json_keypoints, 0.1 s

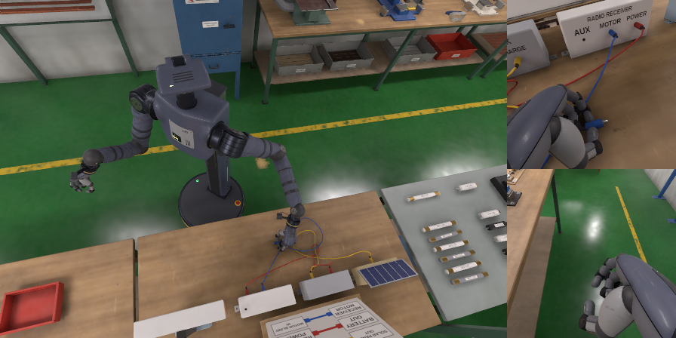R 502 -308 174, 35 26 -90, 34 -93 -14, 11, tips 17 29 106, 18 66 108, 6 44 74, -10 40 66, -22 39 60. L 216 585 -4, 29 -35 -89, -76 -65 0, 1, tips 18 -34 106, 19 -57 108, 6 -44 65, -10 -41 58, -21 -40 53. Base. Camera 586 526 1310, -46 -17 -87, -48 87 8
{"right": {"points": [459.9, -339.7, 281.4, 497.1, -293.4, 175.9, 507.6, -322.6, 171.5], "thumb": [17.1, 28.5, 105.9], "index": [17.5, 66.2, 108.1], "middle": [6.4, 43.6, 73.9], "ring": [-9.8, 40.1, 65.8], "little": [-21.5, 39.1, 59.7]}, "left": {"points": [181.1, 627.5, 103.2, 208.3, 578.6, -3.5, 224.2, 592.0, -3.5], "thumb": [17.9, -34.3, 105.9], "index": [19.3, -56.6, 107.9], "middle": [6.3, -43.5, 64.9], "ring": [-9.8, -40.9, 58.2], "little": [-21.2, -39.8, 52.6]}, "base": [0.0, 0.0, 0.000]}

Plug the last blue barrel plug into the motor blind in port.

{"right": {"points": [459.9, -339.6, 281.4, 497.1, -293.4, 175.9, 507.6, -322.4, 171.5], "thumb": [17.2, 28.5, 105.9], "index": [17.5, 66.1, 108.1], "middle": [6.4, 43.5, 73.7], "ring": [-9.8, 40.0, 65.7], "little": [-21.0, 39.2, 59.5]}, "left": {"points": [181.0, 627.6, 117.1, 208.6, 579.0, 10.4, 223.8, 591.9, 10.3], "thumb": [18.0, -38.9, 104.3], "index": [19.7, -51.4, 105.3], "middle": [6.3, -44.5, 63.4], "ring": [-9.8, -41.9, 57.0], "little": [-21.0, -40.3, 51.8]}, "base": [0.2, 0.0, 0.000]}
